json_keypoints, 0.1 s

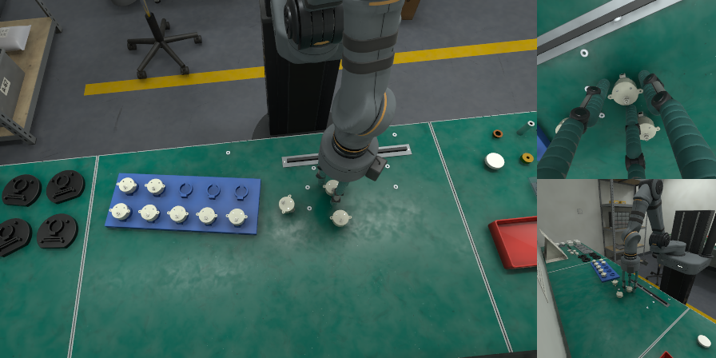R 471 -13 828, 0 0 -100, -35 94 0, 48. Base. Camera 754 -163 1528, -42 0 -91, 10 99 -4
{"arm": {"points": [471.1, -12.4, 947.7, 483.3, -44.6, 827.8, 459.5, 19.3, 827.6]}, "base": [0.0, 0.0, 0.000]}

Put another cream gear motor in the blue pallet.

{"arm": {"points": [470.0, -14.4, 949.7, 478.7, -36.7, 829.8, 461.9, 7.4, 829.6]}}
